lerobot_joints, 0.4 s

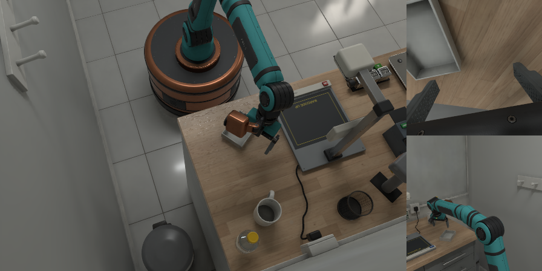R joints 0 14 81 -17 74 58, 842 -62 79, 19 -28 -94, 82 57 0, 110. Camera 1198 -386 1208, -35 14 -92, 33 94 1
{"j1.pos": 0.1, "j2.pos": 13.6, "j3.pos": 81.4, "j4.pos": -16.7, "j5.pos": 73.8, "j6.pos": 58.1, "grip.pos": 100}

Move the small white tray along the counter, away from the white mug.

{"j1.pos": 0.5, "j2.pos": 8.6, "j3.pos": 88.2, "j4.pos": -16.3, "j5.pos": 72.3, "j6.pos": 58.1, "grip.pos": 100}
